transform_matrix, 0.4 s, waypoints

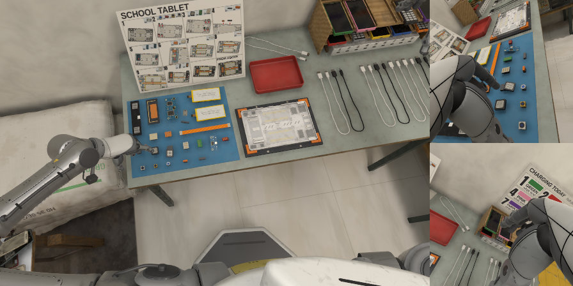R 592 -323 466, 0 0 -100, 100 0 0, 104, tips 9 -10 133, 25 112 135, 7 113 135, -11 113 131. L 451 380 88, -8 -10 -99, -54 84 -4, 67, tips 9 6 134, 16 -106 135, 7 -47 80, -11 -43 71. Base. Camera 159 132 956, 36 -1 -93, -6 -100 -1
right matrix: 0.001 1.000 -0.002 0.592 1.000 -0.001 0.001 -0.323 0.001 -0.002 -1.000 0.466; gripper: 0.104; thumb: 0.009 -0.010 0.133; index: 0.025 0.112 0.135; middle: 0.007 0.113 0.135; ring: -0.011 0.113 0.131
left matrix: -0.837 -0.541 -0.081 0.451 -0.532 0.840 -0.105 0.380 0.125 -0.044 -0.991 0.088; gripper: 0.067; thumb: 0.009 0.006 0.134; index: 0.016 -0.106 0.135; middle: 0.007 -0.047 0.080; ring: -0.011 -0.043 0.071
base: 0.000 0.000 0.000

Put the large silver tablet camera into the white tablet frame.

right matrix: 0.001 1.000 -0.002 0.592 1.000 -0.001 0.001 -0.322 0.001 -0.002 -1.000 0.466
left matrix: -0.936 -0.307 -0.174 0.454 -0.292 0.951 -0.102 0.381 0.197 -0.044 -0.979 0.056; gripper: 0.044; thumb: 0.012 -0.009 0.131; index: 0.016 -0.089 0.130; middle: 0.006 -0.047 0.081
